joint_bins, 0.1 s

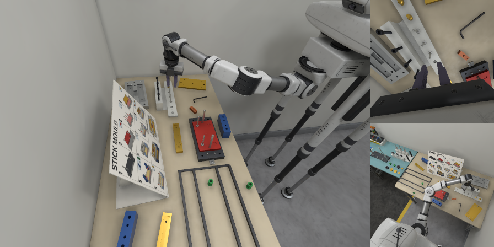R joints -17 104 90 69 76 95 53, 827 -194 998, -1 0 -100, -96 27 1, 25. Torso joints 613. Base. Camera 924 589 1564, -15 -65 -74, -98 17 5

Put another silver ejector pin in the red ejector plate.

128 126 130 128 130 126 128 59 128 128 128 128
